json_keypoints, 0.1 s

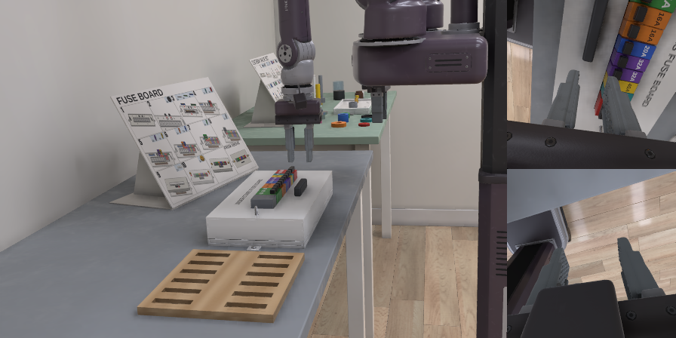R 184 -424 132, 0 0 -100, 0 -100 0, 58. L 274 67 125, 1 0 -100, 99 15 0, 29. Base. Camera -131 1419 427, 35 -91 -22, -94 -34 -6
{"right": {"points": [184.3, -424.8, 252.0, 184.6, -385.6, 132.1, 184.4, -463.2, 131.9]}, "left": {"points": [273.3, 67.6, 245.4, 298.0, 71.0, 125.5, 249.8, 63.8, 125.3]}, "base": [0.0, 0.0, 0.000]}

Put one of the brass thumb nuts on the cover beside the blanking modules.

{"right": {"points": [185.2, -427.4, 251.0, 185.4, -387.9, 131.3, 185.1, -465.5, 130.8]}, "left": {"points": [273.9, 65.1, 245.3, 298.5, 69.0, 125.4, 250.3, 61.8, 125.2]}, "base": [16.0, -48.8, 0.041]}
